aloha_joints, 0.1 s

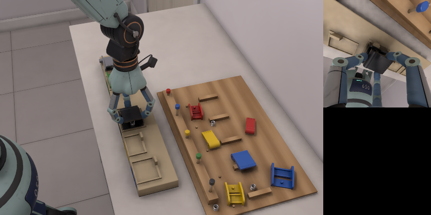R joints -18 15 127 -15 34 116, 344 86 73, 0 -11 -99, 7 -99 11, 53, tips 0 -33 146, 30 16 146, -31 18 146. Torso joints 280. Base. Camera 273 -580 794, 16 67 -73, 97 -23 0
[-0.308, 0.257, 2.215, -0.260, 0.595, 2.027, 0.37, 0.000, -0.033, 0.146, 0.030, 0.016, 0.146, -0.031, 0.018, 0.146, 0.280, 0.000, 0.000, 0.000]

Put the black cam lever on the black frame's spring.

[-0.310, 0.267, 2.219, -0.265, 0.583, 2.036, 0.27, 0.000, -0.030, 0.146, 0.023, 0.013, 0.144, -0.024, 0.015, 0.144, 0.280, 0.000, 0.000, 0.000]
